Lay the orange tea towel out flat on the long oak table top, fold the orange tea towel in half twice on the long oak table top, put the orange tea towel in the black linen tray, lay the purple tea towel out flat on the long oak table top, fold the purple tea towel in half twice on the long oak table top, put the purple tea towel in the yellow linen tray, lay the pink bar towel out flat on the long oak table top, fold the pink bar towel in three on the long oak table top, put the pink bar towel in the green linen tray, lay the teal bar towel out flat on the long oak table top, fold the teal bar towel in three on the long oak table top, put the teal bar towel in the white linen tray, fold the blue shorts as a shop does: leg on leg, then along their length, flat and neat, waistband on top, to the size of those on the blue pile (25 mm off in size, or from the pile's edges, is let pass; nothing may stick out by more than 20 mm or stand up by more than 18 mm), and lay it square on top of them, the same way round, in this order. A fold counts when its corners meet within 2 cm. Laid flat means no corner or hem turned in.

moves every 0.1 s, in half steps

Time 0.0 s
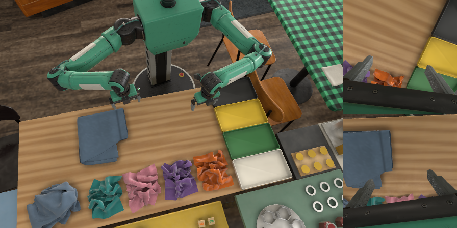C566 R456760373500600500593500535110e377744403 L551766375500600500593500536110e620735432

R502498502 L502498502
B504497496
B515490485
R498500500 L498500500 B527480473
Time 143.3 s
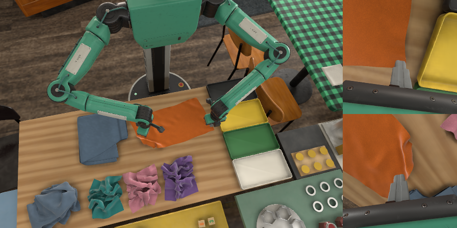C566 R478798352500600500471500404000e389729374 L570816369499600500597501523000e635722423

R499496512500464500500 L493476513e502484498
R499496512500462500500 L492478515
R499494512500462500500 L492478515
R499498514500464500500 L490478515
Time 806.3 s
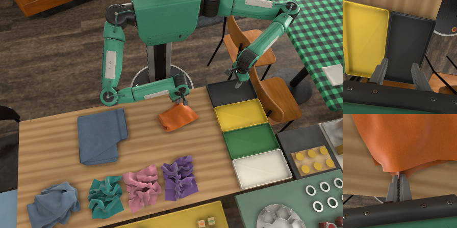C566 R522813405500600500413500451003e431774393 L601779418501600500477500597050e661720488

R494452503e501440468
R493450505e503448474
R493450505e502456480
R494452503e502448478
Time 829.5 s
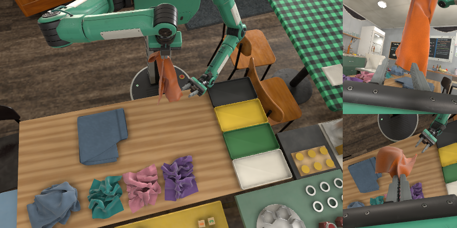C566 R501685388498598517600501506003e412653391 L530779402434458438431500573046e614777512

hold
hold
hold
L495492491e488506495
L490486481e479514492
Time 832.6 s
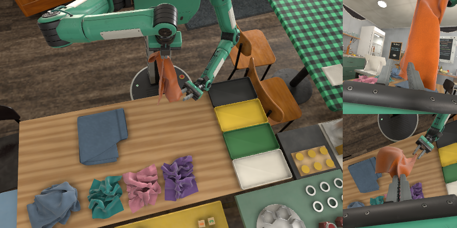C566 R501685388498598517600501506003e412653391 L523773391434458438431500573031e605781506

L500498502500500500497
hold
L500498502500500500497
hold
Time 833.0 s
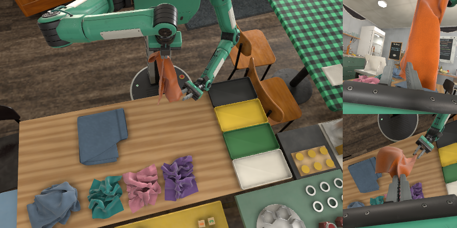C566 R501685388498598517600501506003e412653391 L523773391434458438431499573025e605781506

L500498502500500500497
hold
L500498502500500500497
hold
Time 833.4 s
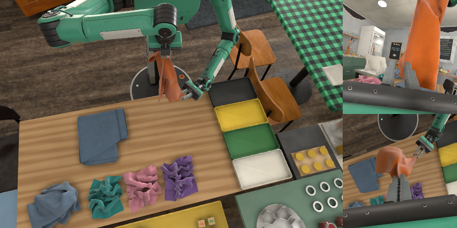C566 R501685388498598517600501506003e412653391 L523773391434458438431499573019e605781506

L500498502500500500497
hold
L500498502498500500497
hold
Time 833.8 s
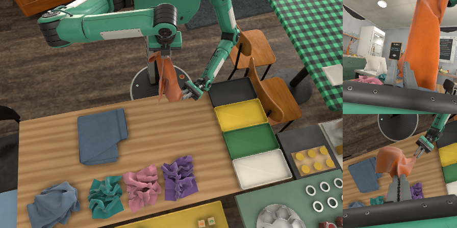C566 R501685388498598517600501506003e412653391 L523773391434457438431500573013e605781506

L500500502500500500497
hold
L500498502500500500497
hold
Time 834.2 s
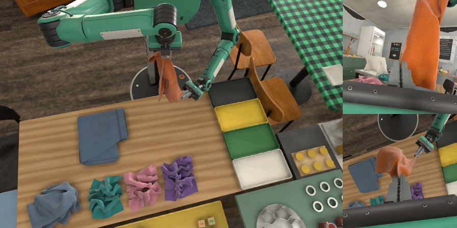C566 R501685388498598517600501506003e412653391 L523773391434458438431500573003e605781506

L500498502500500500497
hold
hold
hold
hold
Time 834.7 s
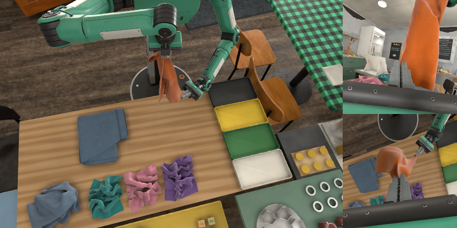C566 R501685388498598517600501506003e412653391 L523773391434458438431500573002e605781506

L500498502500500500508
hold
hold
hold
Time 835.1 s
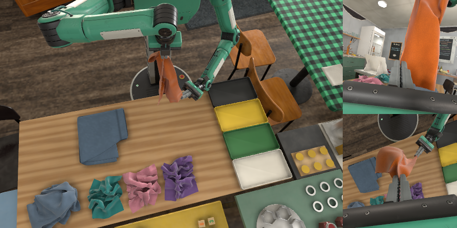C566 R501685388498598517600501506003e412653391 L523773391434458438431499573002e605781506

hold
hold
hold
L498498502500500500504
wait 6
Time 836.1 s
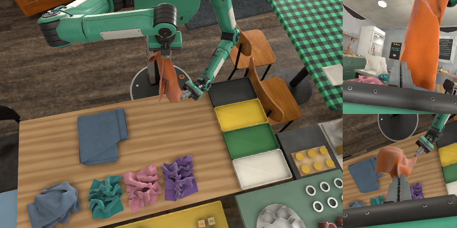C566 R501685388498598517600501506003e412653391 L523773391434458438431499573002e605781506

R492514501498514496500 L506486505505504492500
R486528501499526494500 L512472505509510487500
R482534498499530492500 L516466504510512483500
R482532496499532492500 L516466504510512485500
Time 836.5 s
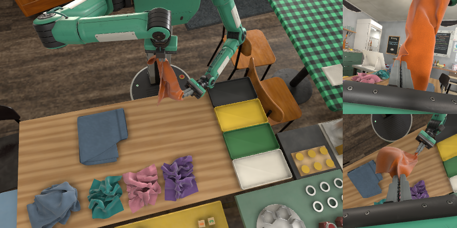C566 R499690388504599516600497491003e406656392 L525769392428467439435501576002e615776503

R480532496499532492500 L516464504512512485500
R480530498499532492500 L514464505512512483500
R480530498499532492500 L514466505512512483500
R480530496499532492500e458516516 L514468503512512485500
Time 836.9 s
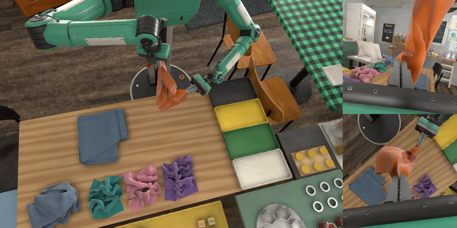C566 R495697386514598513594491468003e397660394 L528762392420481443442501582002e630763496

R482532496499532492500e460516516 L514468501510514485500
R482532496499532492500e462518516 L514466503510514483500
R482532498499530492500 L516466504512512483500
R480534498501530492500 L516466506512512483500
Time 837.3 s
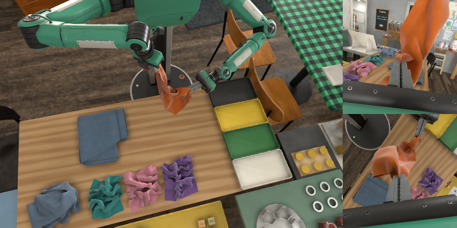C566 R491704385522597508583485447003e388664398 L532755392414495450450500587002e644745486

R480536500507530491500 L513462507510512481500
R480538500513530489500 L511458507508512479500
R480540500515528489500 L511456509508512479500
R480540502515528487500 L511456509508512479500
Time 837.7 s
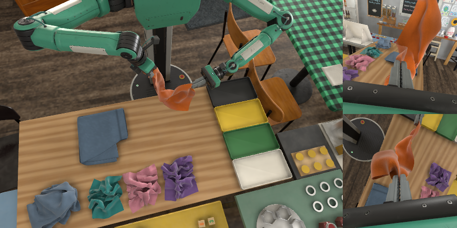C566 R487713384531595510569485429003e380671402 L535747393410511458457501591002e652722477

R482538502515528487500 L511454509508512479500
R482538502515528489500 L509452507508512477500e508366461
R482540502517530490500 L509452507508512477500e500366464
R480540502517530488500 L512452505508512477500e491374471
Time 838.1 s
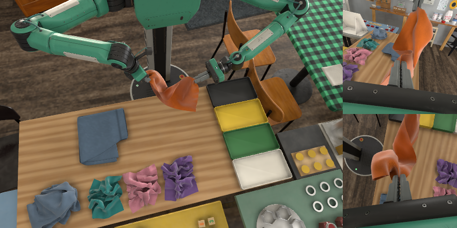C566 R483721384541590513550489414003e372677407 L537737395410528466465501594002e655694470

R480540502515528487500 L513454507508512477500e486384481
R480538500515528489500 L513452507508514477500e483388486
R482538500515528489500 L511450507508512479500e479398490
R484536498515526489500 L511452507508512479500
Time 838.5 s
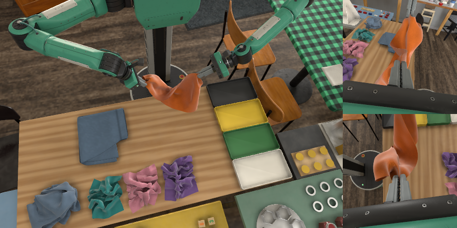C566 R479730384552584514531497405003e365684414 L540727396413544476474500597002e652671468

R488522501509516493500 L507470507
R496506502
L502498502500500500500
hold
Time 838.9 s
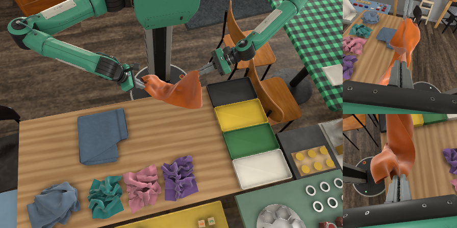C566 R477733384556582513524500403003e363686417 L541724396416550480477499597002e650664468

hold
hold
hold
hold
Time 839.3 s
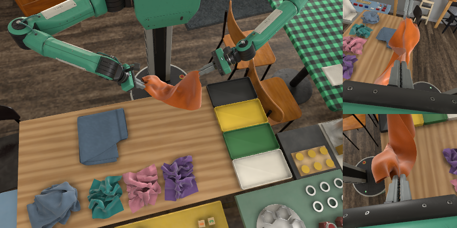C566 R477733384555582513524500403003e363686417 L541724396416550480477499597002e650664468

R502498504 L500498504
hold
hold
hold
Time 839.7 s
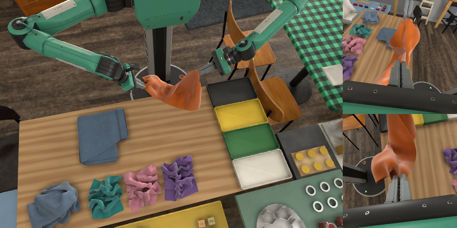C566 R478733384555582513524500403003e363686417 L541724396415550480477499597002e650664468

hold
hold
hold
R500498502500500500540
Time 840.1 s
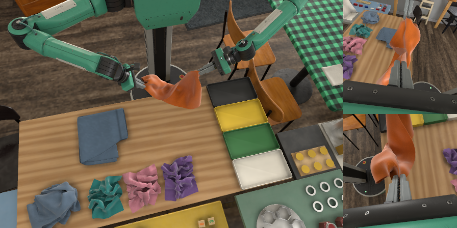C566 R478733384555582513524500403003e363686417 L541724396415550480477499597002e650664468

R500498502500500500540
R500498502500500500540
R500498504500500500523
hold
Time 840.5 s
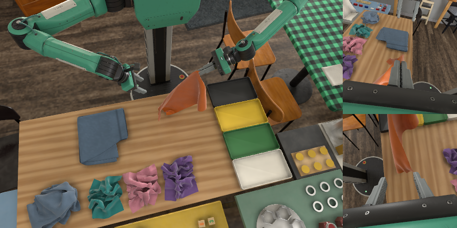C566 R478733384555582513524500403055e363686417 L541724396416550480477499597002e650664468

hold
hold
hold
hold
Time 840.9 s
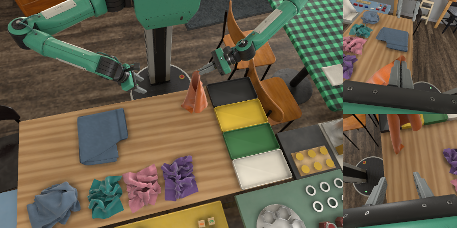C566 R478733384555582513524500403055e363686417 L541724396416550480477499597002e650664468

hold
hold
hold
hold
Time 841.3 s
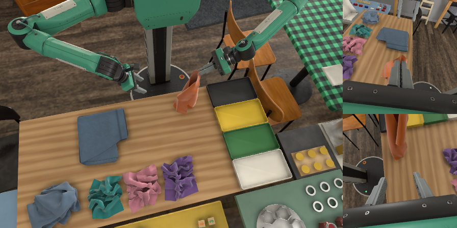C566 R478733384555582513524500403055e363686417 L541724396416550480477500597002e650664468

hold
R494502499503502488500 L500478502501500492500
R486504499506502477500 L500458502504500484500
R480504500507500471500 L495446506504500482500
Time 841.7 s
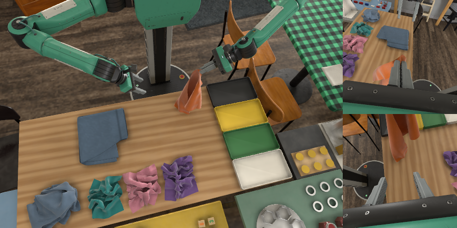C566 R477734384562577515523500403055e360688420 L541720396418554481477500597002e648657468

R480504500507498471500 L493446507504500482500
R484504498507500473500 L497450506504502482500
R488504497507500473500 L502452502504502482500
R486506497507500471500 L502452502504500484500e473454505
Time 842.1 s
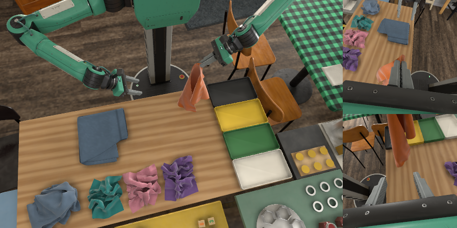C566 R473735383577561519524500403055e355692427 L540709397426565483477500597002e641642471

R486504501507500471500 L500452504504500484500e480466504
R498502502507500471500 L500454502504500484500e482476500
R510502503507500469500 L500458502504500484500
R518502504507500469500 L502462502504500484500
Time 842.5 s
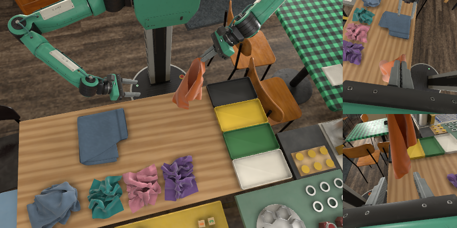C566 R472736383588541522524500403055e354696430 L540699397434574484477500597002e637635472

R520500506507500469500e507514489 L502462502503500486500
R520502506507500469500 L502460504503500486500e480476498
R518502504507500469500 L501458506503500486500e486484497
R518502506509500469500 L502460504503502486500e480480496
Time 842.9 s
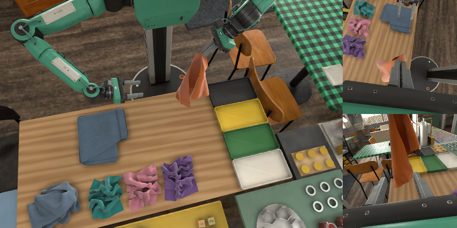C566 R475737383595518524524500403055e355700428 L540691397443581486477500597002e633628473

R516502504507500471500 L502464502503502486500e476476498
R510500503504500482500 L502476504e482484496
L500490504500500496500e494496495
Le498502496
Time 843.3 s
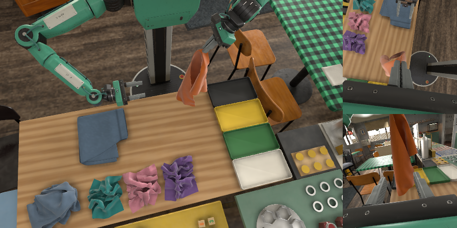C566 R477737383597504524524500403055e357704427 L540686397448585488477500597002e629625473

R502498504500500500500
hold
hold
hold
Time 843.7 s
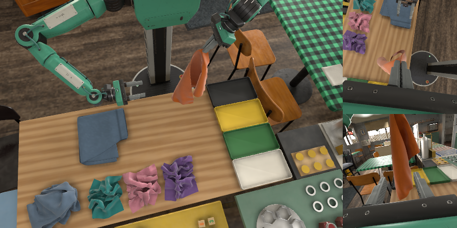C566 R477737383597504524524500403055e357704427 L540686397449585488477500597002e629625473

L504500502
R502498502
R504498502
hold
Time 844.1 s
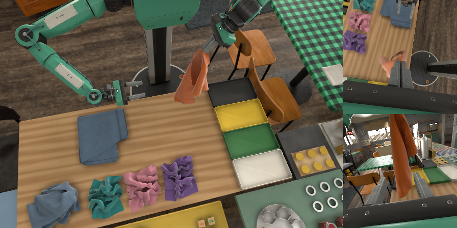C566 R478737383597504524524500403055e357704427 L540686397448585488477500597002e629625473

hold
hold
hold
hold
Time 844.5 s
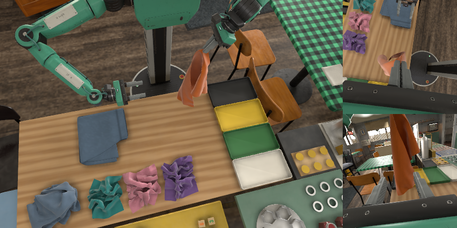C566 R478737383597504524524500403055e357704426 L540686397449585488477500597002e629625473

hold
hold
hold
hold
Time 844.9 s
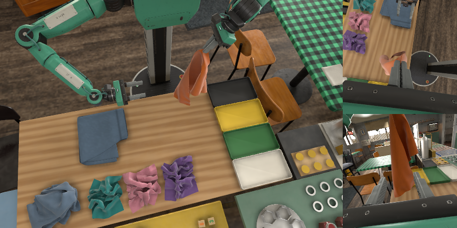C566 R478737383597504524524500403055e357704426 L540686397448585488477500597002e629625473

hold
hold
hold
hold
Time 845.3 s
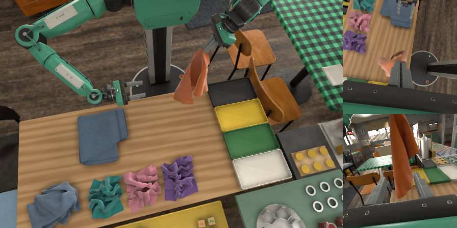C566 R478737383597504524524500403055e357704426 L540686397448585488477500597002e629625473

hold
hold
hold
hold
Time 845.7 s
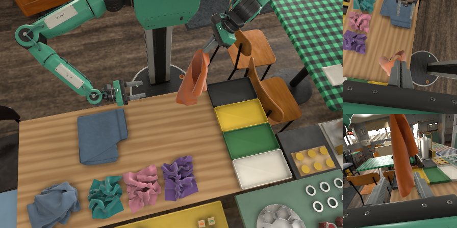C566 R478737383597504524524500403055e357704426 L540686397448585488477500597002e629625473

hold
hold
hold
hold
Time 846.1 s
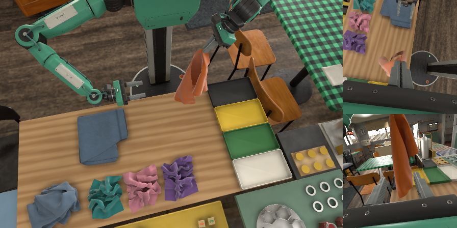C566 R478737383597504524524500403055e357704426 L540686397448585488477500597002e629625473

hold
hold
hold
hold
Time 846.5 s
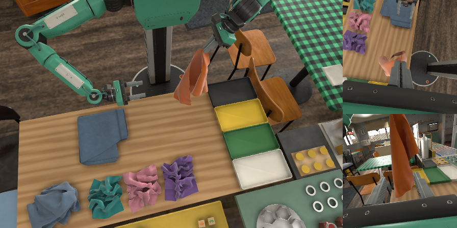C566 R478737383597504524524500403055e357704426 L540686397448585488477500597002e629625473

hold
hold
hold
hold
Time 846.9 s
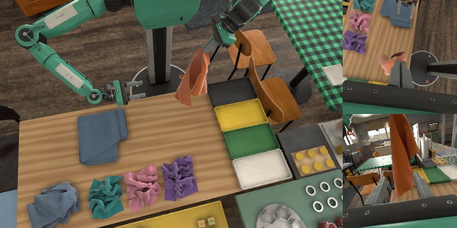C566 R478737383597504524524500403055e357704426 L540686397448585488477500597002e629625473

hold
hold
hold
hold
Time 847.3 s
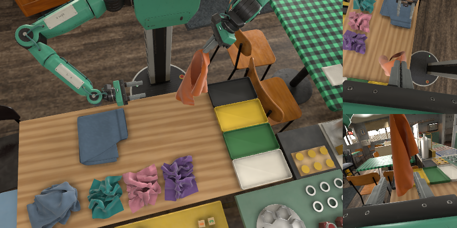C566 R478737383597504524524500403055e357704426 L540686397448585488477500597002e629625473

hold
hold
hold
hold
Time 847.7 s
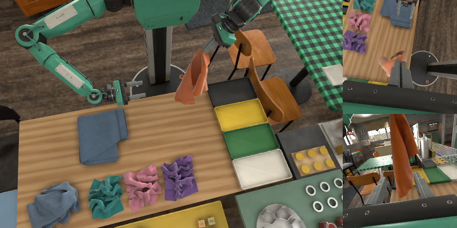C566 R478737383597504524524500403055e357704426 L540686397448585488477500597002e629625473

hold
hold
hold
hold
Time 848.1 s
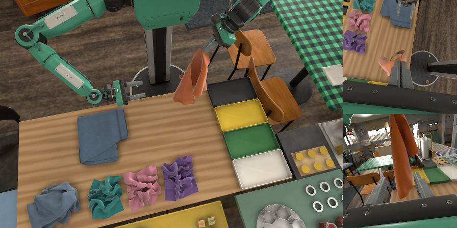C566 R478737383597504524524500403055e357704426 L540686397448585488477500597002e629625473

hold
hold
hold
hold
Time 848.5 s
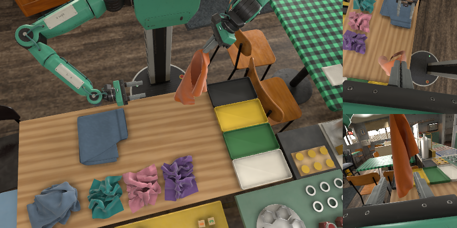C566 R478737383597504524524500403055e357704426 L540686397449585488477500597002e629625473

hold
hold
hold
hold
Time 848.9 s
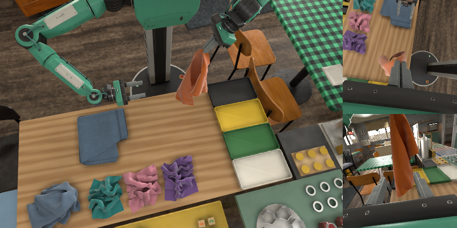C566 R478737383597504524524500403055e357704426 L540686397448585488477500597002e629625473

hold
hold
hold
hold
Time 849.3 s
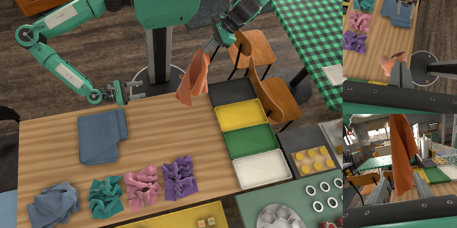C566 R478737383597504524524500403055e357704426 L540686397448585488477500597002e629625473

R504498502 L502498504500508500500
R508496503 L502498504500514500500
R510496503 L502500502500518500500
R510496505 L502500502498518498500
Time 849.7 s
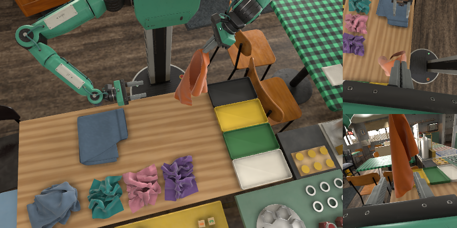C566 R479737383597504524524500403055e357704426 L540686397448585493486500599002e630627471

R510496505 L500500504498518498500
R508496505 L499498506498518498500
R508494505 L500498504500518500500
R510494505 L500498504500518500500
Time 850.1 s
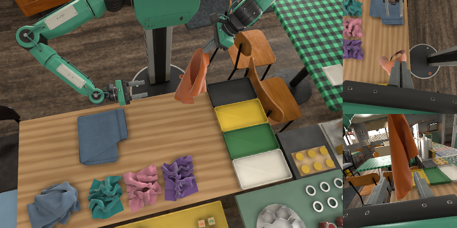C566 R480736383597504524524500403055e357705425 L540686397448586499499501600002e630629468

R510496505 L500500502500518498500e492504481
R510496505 L502500502498518498500
R508496503 L500498504498520498500
R508496503 L502498504498518498500
